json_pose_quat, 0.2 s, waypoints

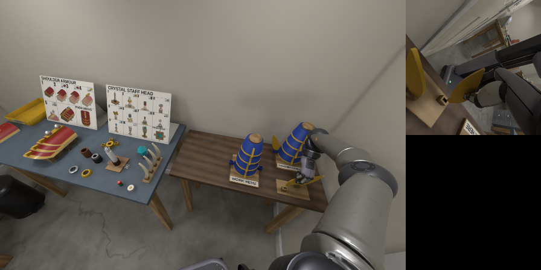R 330 -509 134, 8 15 -99, -88 48 0, 0, tips 13 33 104, 20 45 105, 5 45 105, -8 36 47. Base. Head -15 46. Camera 128 -24 746, 67 -18 -72, -26 -97 0
{"arm": {"position": [0.330, -0.509, 0.134], "rotation": [0.073, -0.508, 0.857, 0.046], "gripper": 0.000, "thumb": [0.013, 0.033, 0.104], "index": [0.020, 0.045, 0.105], "middle": [0.005, 0.045, 0.105], "ring": [-0.008, 0.036, 0.047]}, "base": [0.000, 0.000, 0.000], "head": [-0.262, 0.802]}

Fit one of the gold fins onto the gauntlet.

{"arm": {"position": [0.330, -0.508, 0.139], "rotation": [0.072, -0.534, 0.841, 0.048], "gripper": 0.001, "thumb": [0.019, 0.072, 0.078], "index": [0.015, 0.025, 0.094], "middle": [0.004, 0.024, 0.092]}}
